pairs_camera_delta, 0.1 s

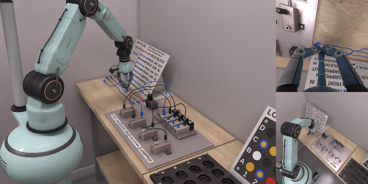R -70 -37 1533, 2 89 46, -18 -45 87, 6, tips 0 -13 146, 7 4 148, -11 4 147. Camera 755, -2 -90 -44

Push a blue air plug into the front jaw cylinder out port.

position x=+0 y=-9 z=-8 rotation rx=+2.6 ry=+6.6 rz=+2.4 grip=-3 thumb thumb_x=+0 thumb_y=+0 thumb_z=+0 index index_x=-2 index_y=-1 index_z=-1 middle middle_x=+2 middle_y=+0 middle_z=-1
